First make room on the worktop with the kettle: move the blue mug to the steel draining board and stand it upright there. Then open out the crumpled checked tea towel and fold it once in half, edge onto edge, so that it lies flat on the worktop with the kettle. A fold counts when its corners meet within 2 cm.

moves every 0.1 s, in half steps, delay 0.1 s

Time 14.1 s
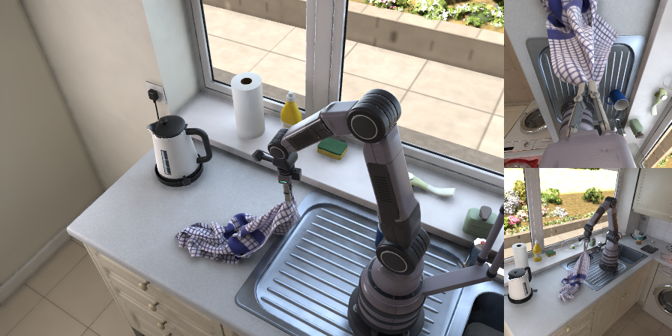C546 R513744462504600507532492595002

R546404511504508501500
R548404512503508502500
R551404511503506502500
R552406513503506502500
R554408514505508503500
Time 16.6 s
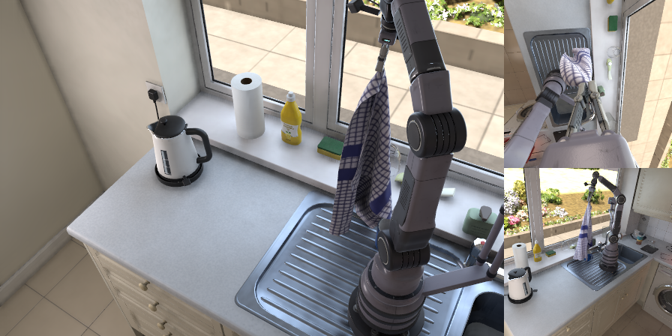C546 R564654475495598520530482594002

R500500500503418482500
R500500500503412482500
R500500500504406481500
R500500500504406481500
R500500500504410481500
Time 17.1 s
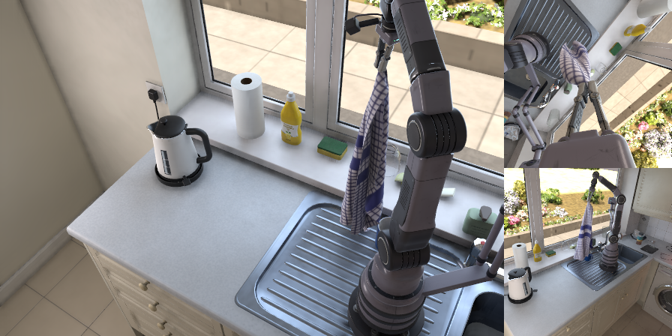C546 R564654474495598520451480585002

R500498500503418482500
R500498500503430485500
R500500500503446490500
R500500500500460493500
R500500500501478496500
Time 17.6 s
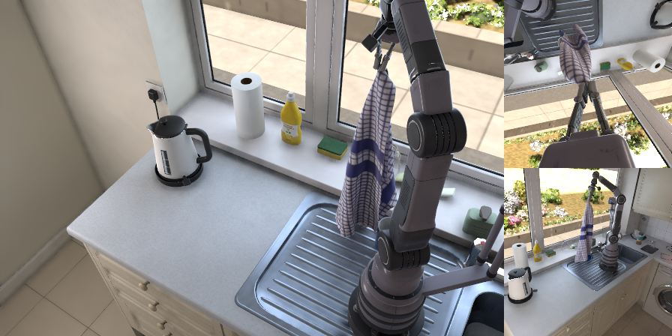C546 R564654474495598520408488536002

hold
hold
R500500500500500500500
hold
hold
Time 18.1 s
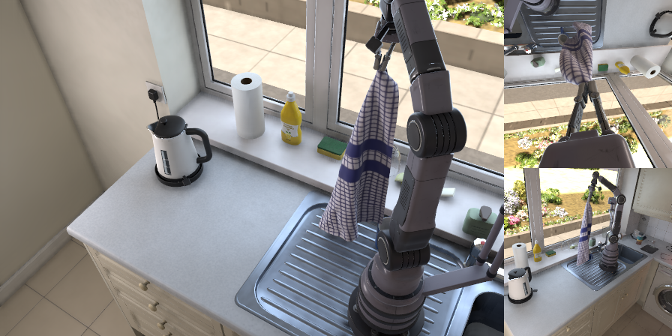C546 R564654474496598520405489530002

hold
hold
hold
hold
hold
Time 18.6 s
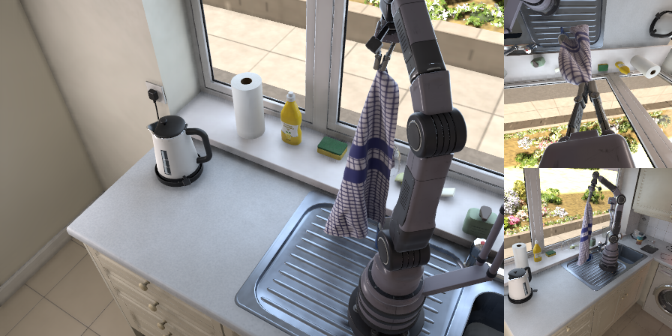C546 R564654474495598520405489530002

hold
hold
hold
hold
hold
